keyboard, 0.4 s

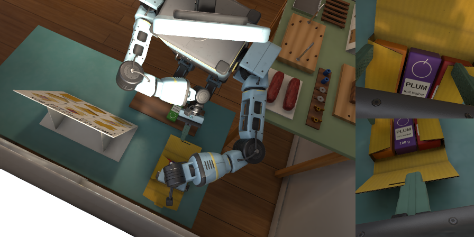R 114 998 308, -29 57 -77, -93 1 36, 0. L 65 1028 106, 2 100 -4, -92 3 38, 110. Base. Camera 1069, 8 93 37, 100 -9 0

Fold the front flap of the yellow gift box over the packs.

R> d11 f7 w26
